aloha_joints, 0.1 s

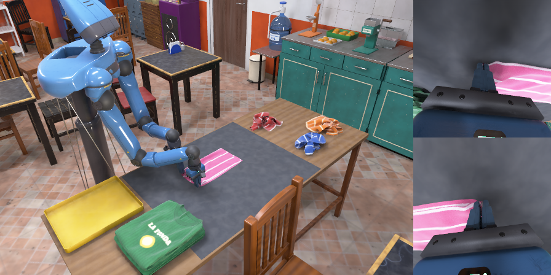R joints 14 16 95 3 -109 -143, 523 -310 814, 6 4 -100, -76 -65 -7, 8. L joints -51 24 84 0 -93 1, 429 -207 823, 17 -19 -97, 76 65 0, 2. Torso joints 631. Base. Camera 617 -1591 1981, -2 83 -56, 100 0 -3
[-0.882, 0.412, 1.468, -0.005, -1.626, 0.020, 0.02, 0.238, 0.277, 1.663, 0.059, -1.896, -2.497, 0.08, 0.631, 0.000, 0.000, 0.000]

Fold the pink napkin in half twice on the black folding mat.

[-0.879, 0.416, 1.457, -0.003, -1.624, 0.018, 0.00, 0.237, 0.279, 1.643, 0.065, -1.879, -2.495, 0.06, 0.630, 0.000, 0.000, 0.000]
